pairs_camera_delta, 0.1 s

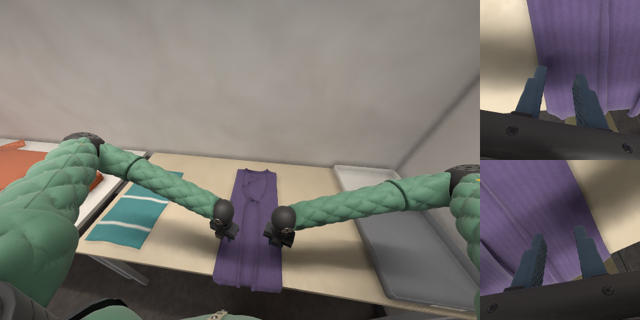R 152 360 687, 0 76 66, 90 28 -33, 32. L -63 341 709, 0 75 66, 90 29 -34, 30. Base. Camera 822, 0 -75 -66

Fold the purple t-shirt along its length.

R: position x=+10 y=-37 z=+29 rotation rx=+0.4 ry=+6.0 rz=+5.3 | L: position x=+5 y=-38 z=+30 rotation rx=-0.1 ry=+5.7 rz=+4.9 grip=+4 | base forward=+0 left=+0 turn_left=+0.0
